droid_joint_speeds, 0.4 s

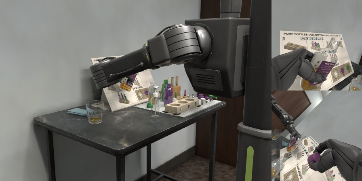R joints 69 47 -57 50 141 -63 -79, 666 -282 230, 32 56 -77, 38 66 64, 27, tips 14 20 104, 20 59 105, 6 60 105, -8 36 47, -18 35 43. L joints 68 20 -77 75 33 -26 90, 679 -59 159, 21 -74 -65, -97 -5 -25, 38, tips 15 -11 105, 18 -63 106, 3 -61 106, -11 -60 102, -23 -56 92. Torso joints 652. Base. Camera -483 828 397, 76 -62 -20, -63 -78 -1

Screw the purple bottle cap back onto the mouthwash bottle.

[0.00, 0.00, 0.00, 0.00, 0.00, 0.00, 0.00, 0.86, 0.000, 0.000, 0.000, 0.000, 0.000, 0.000, 0.000, 0.000, 0.000, 0.000, 0.000, 0.000, 0.000, 0.000, 0.000, -0.01, 0.08, -0.11, -0.18, 0.64, 0.57, 0.01, 0.71, 0.000, 0.000, 0.000, 0.000, 0.000, 0.000, 0.000, 0.000, 0.000, 0.000, 0.000, 0.000, 0.000, 0.000, 0.000, 0.000, 0.000, 0.000, 0.000]
